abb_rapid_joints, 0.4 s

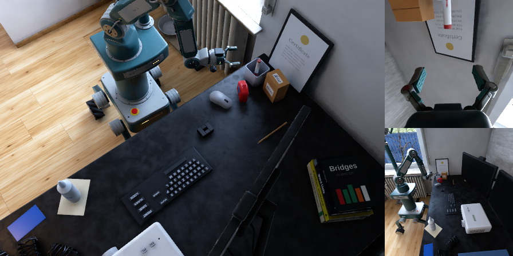R joints -35 37 134 151 80 4, 392 372 180, 46 89 -5, -89 46 0, 70. Camera 1114 -317 1435, -38 24 -89, 54 84 0
MoveAbsJ [-34.5,37.3,134.3,151.3,80.0,4.0], vmax, fine, tool0;
g_MoveTo 70.0;

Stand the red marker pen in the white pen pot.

Stop;
